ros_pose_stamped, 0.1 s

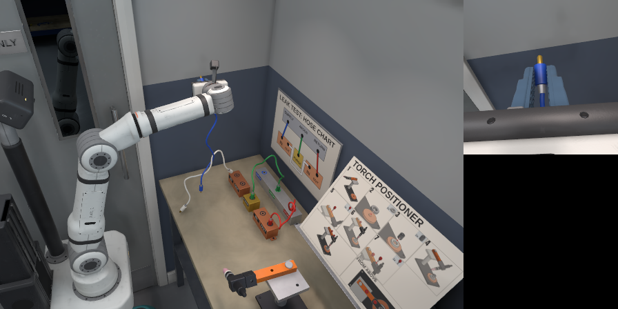R 520 280 1395, -1 97 -23, 100 1 -1, 15. Camera 261 -825 1975, 25 74 -62, 95 -30 4
pose: {position: {x: 0.5200, y: 0.2804, z: 1.3952}, orientation: {x: -0.555, y: -0.556, z: -0.435, w: 0.440}}
gripper: {position: 0.0146}

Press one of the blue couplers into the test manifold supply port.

pose: {position: {x: 0.5306, y: 0.2539, z: 1.3960}, orientation: {x: -0.599, y: -0.508, z: -0.470, w: 0.402}}
gripper: {position: 0.0000}
